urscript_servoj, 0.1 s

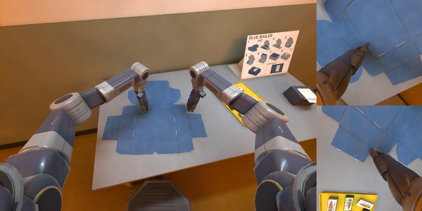R joints 25 67 -77 56 53 -94 -59, 558 -269 76, -4 -76 -65, 4 65 -76, 27, tips 55 104 75, 26 141 100, 4 151 104, -18 145 98, -39 121 88. L joints 12 69 -79 54 61 -92 -43, 546 150 73, -8 72 -69, -8 69 72, 27, tips 56 -104 74, 26 -140 102, 5 -152 104, -17 -145 97, -39 -121 88. Torso joints 602. Base. Head 0 53. Camera 106 0 655, 61 0 -80, 0 -100 0
servoj([0.4432, 1.1745, -1.3427, 0.9775, 0.9317, -1.6386, -1.0210]) # right
rq_move(183) # right
set_thumb([0.055, 0.104, 0.075]) # right
set_index([0.026, 0.141, 0.100]) # right
set_middle([0.004, 0.151, 0.104]) # right
set_ring([-0.018, 0.145, 0.098]) # right
set_little([-0.039, 0.121, 0.088]) # right
servoj([0.2179, 1.2091, -1.3833, 0.9366, 1.0583, -1.6125, -0.7532]) # left
rq_move(183) # left
set_thumb([0.056, -0.104, 0.074]) # left
set_index([0.026, -0.140, 0.102]) # left
set_middle([0.005, -0.152, 0.104]) # left
set_ring([-0.017, -0.145, 0.097]) # left
set_little([-0.039, -0.121, 0.088]) # left
set_torso([0.602])
set_base([0.000, 0.000, 0.0000])
set_head([0.0010, 0.9195])

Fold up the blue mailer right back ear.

servoj([0.4375, 1.1587, -1.3312, 0.9833, 0.9374, -1.6303, -1.0135]) # right
set_index([0.026, 0.144, 0.097]) # right
set_middle([0.004, 0.151, 0.105]) # right
set_little([-0.040, 0.123, 0.085]) # right
servoj([0.1919, 1.2040, -1.3977, 0.8977, 1.0490, -1.6118, -0.7564]) # left
set_index([0.027, -0.142, 0.098]) # left
set_middle([0.003, -0.154, 0.100]) # left
set_little([-0.040, -0.122, 0.086]) # left
set_base([0.000, 0.000, 0.0003])
